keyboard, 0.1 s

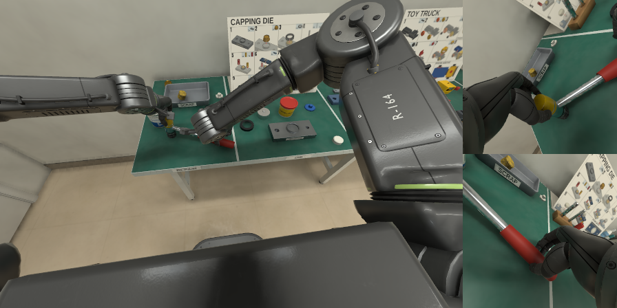R -44 452 359, 0 100 1, 22 -1 97, 21, tips 12 21 104, 19 55 105, 5 55 105, -9 36 47, -18 35 42. L -220 386 398, -17 98 7, -15 4 -99, 17, tips 13 -19 104, 12 -59 105, 6 -37 58, -8 -34 52, -18 -33 46. Base. Camera 481, 0 84 55, 100 0 0

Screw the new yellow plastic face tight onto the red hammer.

R> x15 L> k2 e8 j1 x15 middle 0 0 -1
